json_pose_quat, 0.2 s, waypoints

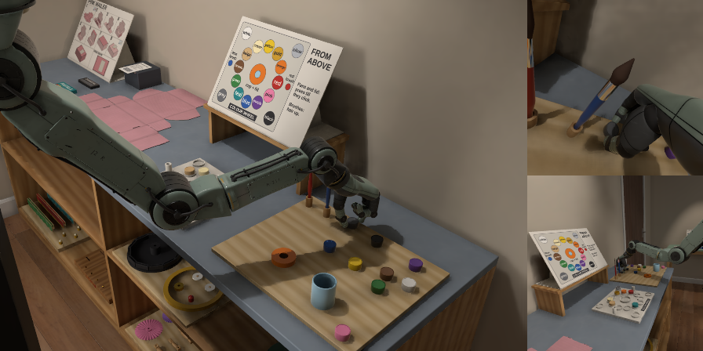R 724 336 34, 3 2 -100, 89 46 4, 17, tips 20 31 149, 21 81 150, 8 52 89, -13 48 80. Base. Camera 554 -799 831, -5 86 -51, 100 7 2
{"arm": {"position": [0.724, 0.336, 0.034], "rotation": [0.010, 0.522, 0.853, 0.015], "gripper": 0.017, "thumb": [0.020, 0.031, 0.149], "index": [0.021, 0.081, 0.150], "middle": [0.008, 0.052, 0.089], "ring": [-0.013, 0.048, 0.080]}, "base": [0.000, 0.000, 0.000]}

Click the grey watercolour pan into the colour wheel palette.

{"arm": {"rotation": [0.010, 0.522, 0.853, 0.016], "gripper": 0.011, "thumb": [0.020, 0.035, 0.149], "index": [0.021, 0.076, 0.150], "middle": [0.008, 0.052, 0.090]}}
